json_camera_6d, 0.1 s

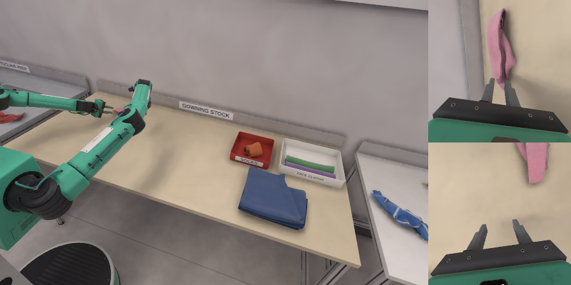R -445 -165 1392, -26 72 64, 29 -58 76, 58. L -709 -223 1546, 42 -2 91, -41 89 21, 23. Base. Camera 901, 7 -78 -62
{"right": {"position": [-0.445, -0.165, 1.392], "rotation": [-0.920, -0.388, 0.059, 0.293, -0.577, 0.762], "gripper": 0.058}, "left": {"position": [-0.709, -0.223, 1.546], "rotation": [0.811, 0.459, -0.364, -0.407, 0.888, 0.213], "gripper": 0.023}, "base": [0.000, 0.000, 0.000]}

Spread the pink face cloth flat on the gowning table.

{"right": {"position": [-0.446, -0.165, 1.392], "rotation": [-0.920, -0.388, 0.059, 0.292, -0.578, 0.762], "gripper": 0.058}, "left": {"position": [-0.703, -0.219, 1.556], "rotation": [0.781, 0.521, -0.343, -0.454, 0.852, 0.261], "gripper": 0.023}, "base": [0.000, 0.000, 0.000]}
